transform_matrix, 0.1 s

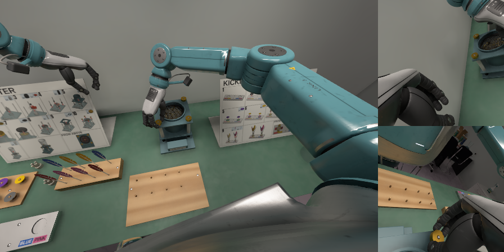R 483 -13 156, 0 -1 -100, -61 79 -1, 18, tips 15 29 124, 22 62 125, 4 62 124. L 634 189 253, 0 0 -100, -59 80 0, 19, tips 15 -30 125, 21 -64 126, 4 -64 125. Base. Head -19 53. Camera 154 -24 535, 57 -20 -80, -33 -95 0
right matrix: -0.790 -0.613 0.004 0.483 -0.613 0.790 -0.008 -0.013 0.002 -0.009 -1.000 0.156; gripper: 0.018; thumb: 0.015 0.029 0.124; index: 0.022 0.062 0.125; middle: 0.004 0.062 0.124
left matrix: -0.805 -0.594 0.001 0.634 -0.594 0.805 0.000 0.189 -0.001 -0.001 -1.000 0.253; gripper: 0.019; thumb: 0.015 -0.030 0.125; index: 0.021 -0.064 0.126; middle: 0.004 -0.064 0.125
base: 0.000 0.000 0.000
head: -0.331 0.921

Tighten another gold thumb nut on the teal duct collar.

right matrix: -0.918 -0.396 0.005 0.483 -0.396 0.918 -0.001 -0.012 -0.005 -0.003 -1.000 0.156; gripper: 0.003; thumb: 0.016 0.042 0.120; index: 0.020 0.052 0.121; middle: 0.004 0.059 0.123
left matrix: -0.805 -0.594 0.001 0.634 -0.594 0.805 -0.001 0.189 0.000 -0.002 -1.000 0.253; index: 0.021 -0.065 0.126
head: -0.329 0.921
